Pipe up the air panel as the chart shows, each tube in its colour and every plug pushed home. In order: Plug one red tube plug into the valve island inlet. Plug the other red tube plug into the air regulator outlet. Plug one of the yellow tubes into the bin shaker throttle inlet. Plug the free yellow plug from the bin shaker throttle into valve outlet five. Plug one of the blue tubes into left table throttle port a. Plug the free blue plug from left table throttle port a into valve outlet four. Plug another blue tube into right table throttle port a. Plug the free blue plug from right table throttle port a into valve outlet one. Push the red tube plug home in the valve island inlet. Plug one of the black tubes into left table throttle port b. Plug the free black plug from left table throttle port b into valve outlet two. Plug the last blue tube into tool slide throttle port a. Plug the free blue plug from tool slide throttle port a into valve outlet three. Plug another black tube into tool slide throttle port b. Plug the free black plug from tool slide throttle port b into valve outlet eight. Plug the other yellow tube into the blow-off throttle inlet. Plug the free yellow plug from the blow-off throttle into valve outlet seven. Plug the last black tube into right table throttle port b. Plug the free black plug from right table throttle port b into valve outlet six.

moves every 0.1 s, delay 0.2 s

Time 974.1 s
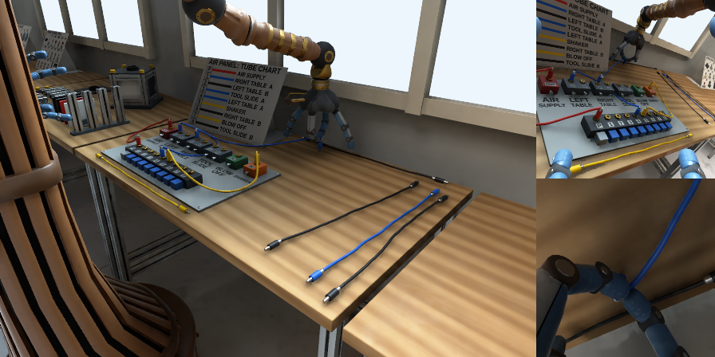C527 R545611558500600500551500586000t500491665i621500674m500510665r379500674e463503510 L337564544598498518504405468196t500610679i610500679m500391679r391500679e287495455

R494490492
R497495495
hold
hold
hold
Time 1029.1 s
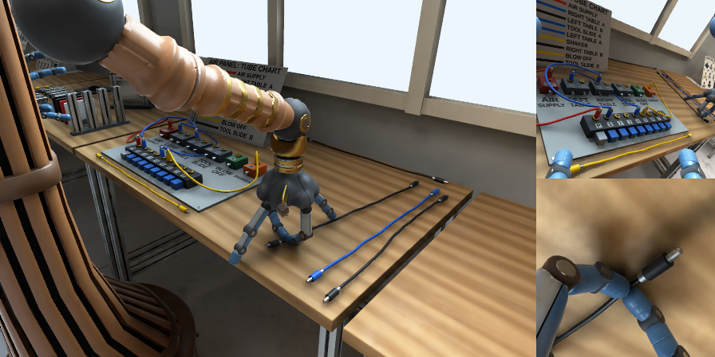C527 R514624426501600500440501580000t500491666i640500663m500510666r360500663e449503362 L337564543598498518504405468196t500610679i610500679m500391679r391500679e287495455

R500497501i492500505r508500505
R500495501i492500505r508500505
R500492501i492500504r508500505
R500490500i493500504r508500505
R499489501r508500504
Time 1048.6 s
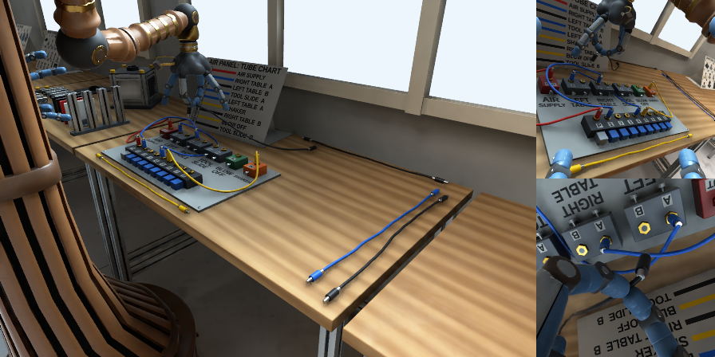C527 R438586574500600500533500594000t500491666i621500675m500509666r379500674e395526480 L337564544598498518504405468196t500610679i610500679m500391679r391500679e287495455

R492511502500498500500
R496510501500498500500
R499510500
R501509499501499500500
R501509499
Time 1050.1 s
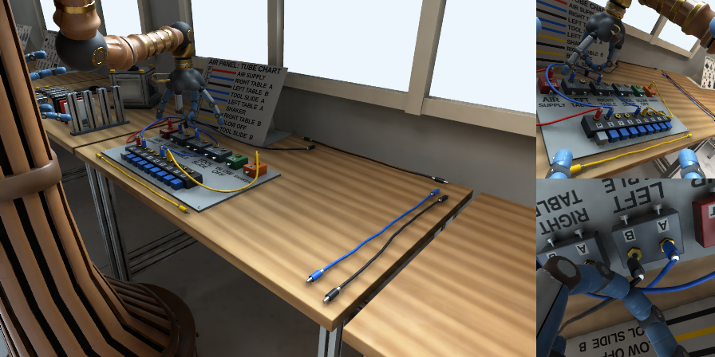C527 R432599576500600500528500596000t500491666i621500675m500509666r379500674e396527479 L337564544598498518504405468196t500610679i610500679m500391679r391500679e287495455

hold
hold
hold
hold
hold
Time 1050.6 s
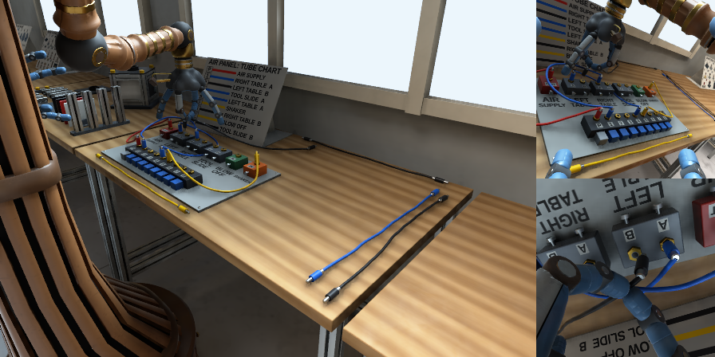C527 R433599576500600500528500596000t500491666i621500675m500509666r379500674e396527479 L337564544598498518504405468196t500610679i610500679m500391679r391500679e287495455

hold
hold
hold
hold
hold
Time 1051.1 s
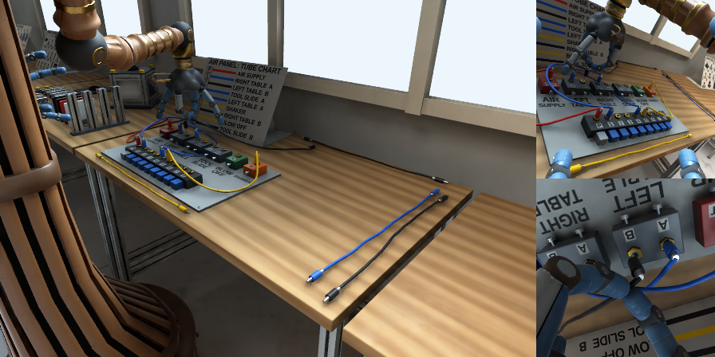C527 R433599576500600500528500596000t500491666i621500675m500509666r379500674e396527479 L337564544598498518504405468196t500610679i610500679m500391679r391500679e287495455

hold
hold
hold
hold
hold
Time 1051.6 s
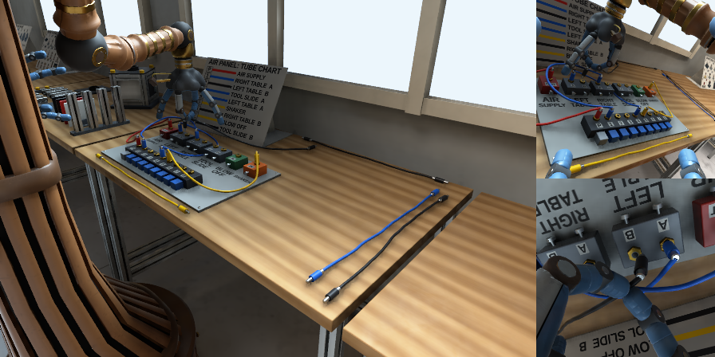C527 R433599576500600500528500596000t500491666i621500675m500509666r379500674e396527479 L337564544598498518504405468196t500610679i610500679m500391679r391500679e287495455

hold
hold
hold
hold
hold
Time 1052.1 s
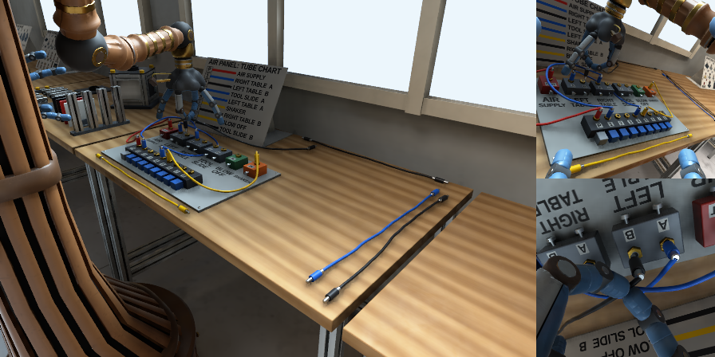C527 R433599576500600500528500596000t500491666i621500675m500509666r379500674e396527479 L337564544598498518504405468196t500610679i610500679m500391679r391500679e287495455

hold
hold
hold
hold
hold
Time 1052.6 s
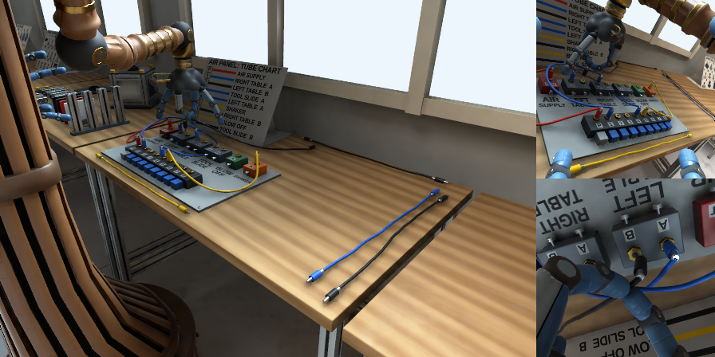C527 R433599576500600500528500596000t500491666i621500675m500509666r379500674e396527479 L337564544598498518504405468196t500610679i610500679m500391679r391500679e287495455

hold
hold
hold
hold
hold
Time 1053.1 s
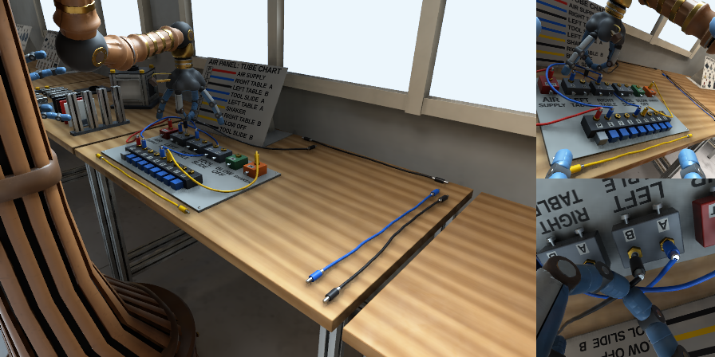C527 R433599576500600500528500596000t500491666i621500675m500509666r379500674e396527479 L337564544598498518504405468196t500610679i610500679m500391679r391500679e287495455

hold
hold
hold
hold
hold
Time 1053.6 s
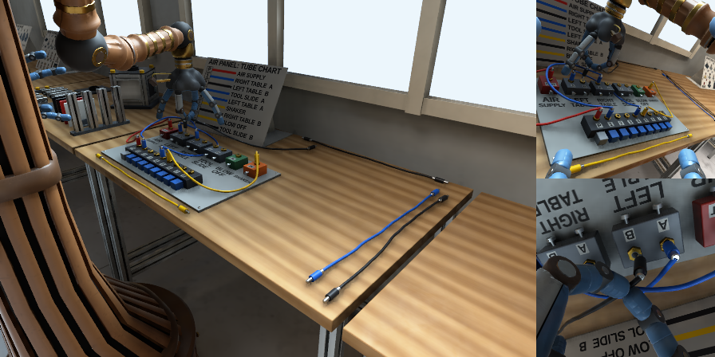C527 R433599576500600500528500596000t500491666i621500675m500509666r379500674e396527479 L337564544598498518504405468196t500610679i610500679m500391679r391500679e287495455

hold
hold
hold
hold
hold
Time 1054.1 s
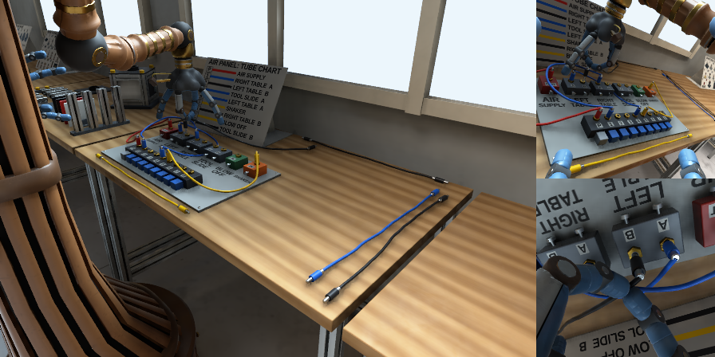C527 R433599576500600500528500596000t500491666i621500675m500509666r379500674e396527479 L337564544598498518504405468196t500610679i610500679m500391679r391500679e287495455

hold
hold
hold
hold
hold
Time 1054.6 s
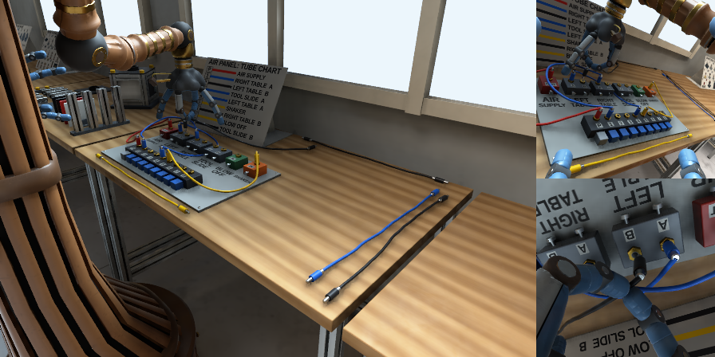C527 R433599576500600500528500596000t500491666i621500675m500509666r379500674e396527479 L337564544598498518504405468196t500610679i610500679m500391679r391500679e287495455

hold
hold
hold
hold
hold
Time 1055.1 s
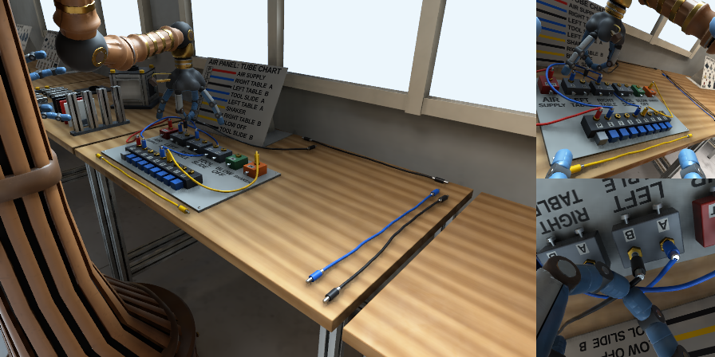C527 R433599576500600500528500596000t500491666i621500675m500509666r379500674e396527479 L337564544598498518504405468196t500610679i610500679m500391679r391500679e287495455

hold
hold
hold
hold
hold
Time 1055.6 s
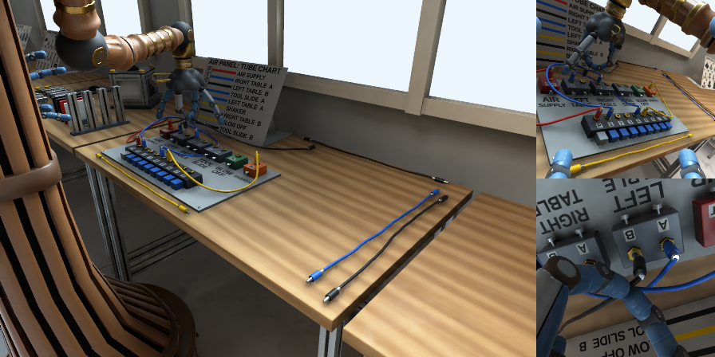C527 R433599576500600500528500596000t500491666i621500675m500509666r379500674e396527479 L337564544598498518504405468196t500610679i610500679m500391679r391500679e287495455

hold
hold
hold
hold
hold
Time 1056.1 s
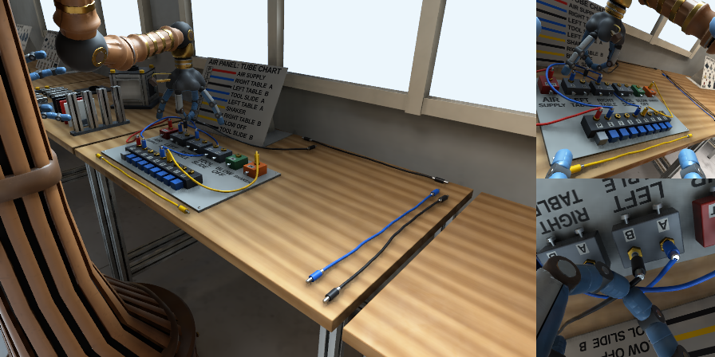C527 R433599576500600500528500596000t500491666i621500675m500509666r379500674e396527479 L337564544598498518504405468196t500610679i610500679m500391679r391500679e287495455

hold
hold
hold
hold
hold
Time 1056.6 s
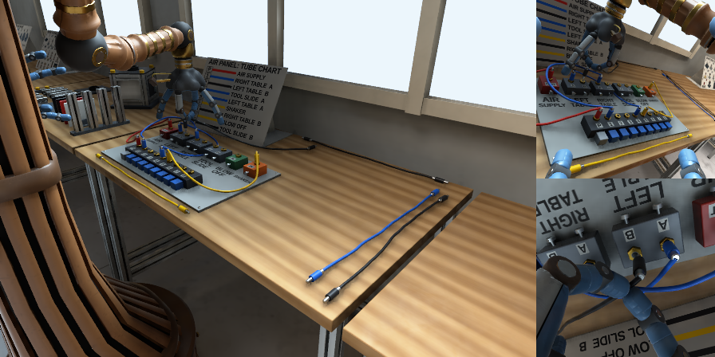C527 R433599576500600500528500596000t500491666i621500675m500509666r379500674e396527479 L337564544598498518504405468196t500610679i610500679m500391679r391500679e287495455

hold
hold
hold
hold
hold
